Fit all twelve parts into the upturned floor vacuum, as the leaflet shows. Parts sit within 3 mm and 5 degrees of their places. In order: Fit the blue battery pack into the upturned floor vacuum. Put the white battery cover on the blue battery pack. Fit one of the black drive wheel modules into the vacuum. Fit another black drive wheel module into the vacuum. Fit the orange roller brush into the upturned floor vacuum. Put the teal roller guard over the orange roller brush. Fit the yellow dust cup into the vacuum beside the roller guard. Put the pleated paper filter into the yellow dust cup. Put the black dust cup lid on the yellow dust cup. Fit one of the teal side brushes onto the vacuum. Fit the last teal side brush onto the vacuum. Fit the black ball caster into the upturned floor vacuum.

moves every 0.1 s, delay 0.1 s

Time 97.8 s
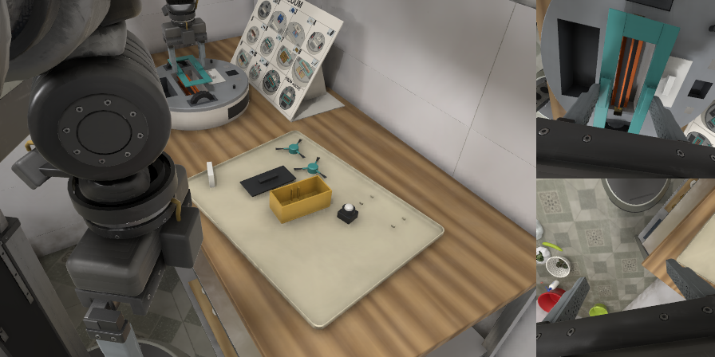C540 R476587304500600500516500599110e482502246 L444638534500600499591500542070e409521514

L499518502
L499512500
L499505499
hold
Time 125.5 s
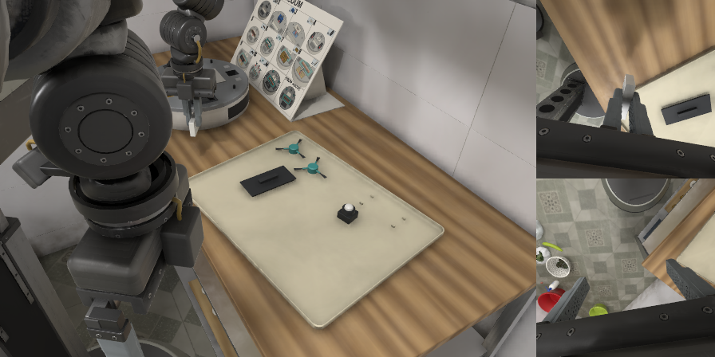C540 R476587304500600500516500599110e482502246 L456638464500600500599500487011e444535513

L476500546500521500500
L475500546500521500500
L475499546500521500500
L475499546500521500500
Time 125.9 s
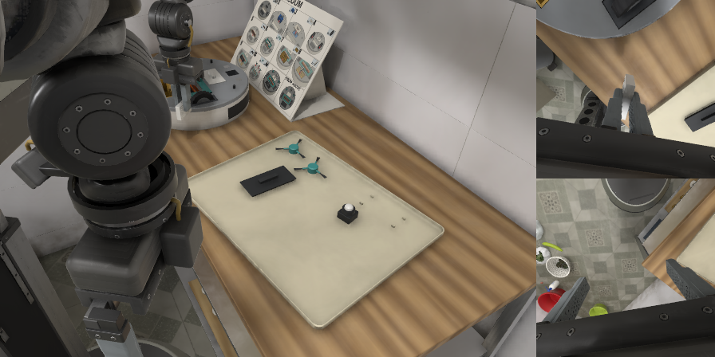C540 R476587304500600500516500599110e482502246 L447639482500600499592500461011e420525516

L476499546500521500500e461485493
L476499546501521500500
L477499546501521499500
L476499546500521500500
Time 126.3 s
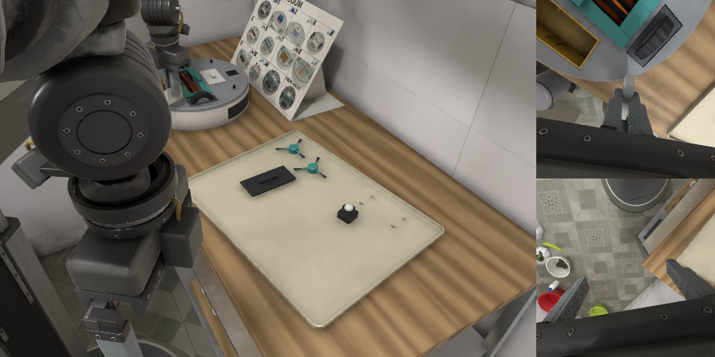C540 R476587304500600500516500599110e482502246 L438638499500600500578500438011e405519513

L477499546500521500500e484491495
L480499542500520500500
L481500538501518500500
L484502533501515500500
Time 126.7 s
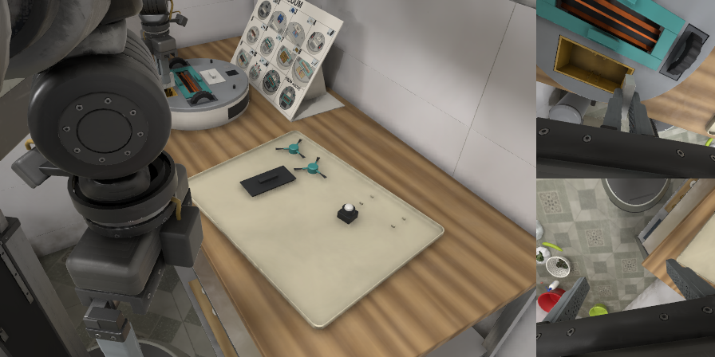C540 R476587304500600500516500599110e482501246 L430638516500600499559499419011e398515511

L486503527500512500500
L491508520500509500500
L493513513500506500500
L497514506501504500500
